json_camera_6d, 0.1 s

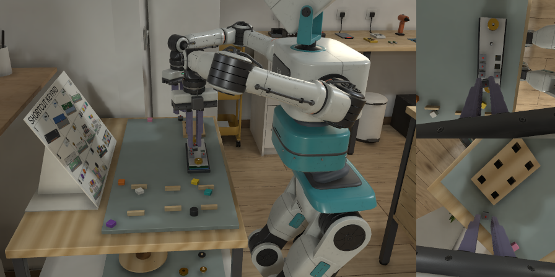R -111 -113 1656, -1 91 42, -71 29 -64, 24. L -42 12 1298, -1 91 41, 96 -10 25, 15. Base. Camera 653, 1 -91 -42
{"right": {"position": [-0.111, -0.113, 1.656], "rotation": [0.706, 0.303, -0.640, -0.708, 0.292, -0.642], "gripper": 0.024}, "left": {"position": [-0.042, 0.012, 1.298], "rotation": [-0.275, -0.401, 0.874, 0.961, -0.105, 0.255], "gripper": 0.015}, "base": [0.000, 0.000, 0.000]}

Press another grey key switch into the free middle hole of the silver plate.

{"right": {"position": [-0.111, -0.113, 1.656], "rotation": [0.706, 0.303, -0.640, -0.708, 0.292, -0.643], "gripper": 0.024}, "left": {"position": [-0.020, 0.008, 1.327], "rotation": [-0.113, -0.419, 0.901, 0.994, -0.040, 0.106], "gripper": 0.009}, "base": [0.000, 0.000, 0.000]}
